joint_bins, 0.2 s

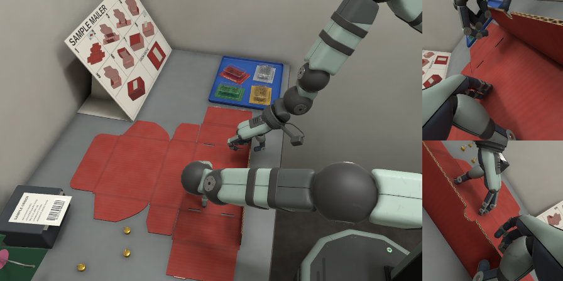R joints 127 -6 18 110 10 24 -1, 530 -70 818, 7 2 -100, 97 23 7, 27, tips 12 13 90, 13 68 91, 5 37 62, -8 34 56. L joints 94 5 28 46 -13 -42 -74, 618 40 774, 1 -2 -100, -19 98 -2, 81, tips 12 11 103, 18 -89 104, 4 -90 105, -11 -90 102. Torso joints 669. Base. Camera 508 538 1504, 13 -67 -73, -98 -21 2

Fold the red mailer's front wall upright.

129 127 129 139 130 143 132 88 129 127 128 128 128 128 128 128 128 128 128 128 128 128 128 128 128 128 128 255 128 128 128 128 128 128 128 128 128 128 128 128 128 128 128 128
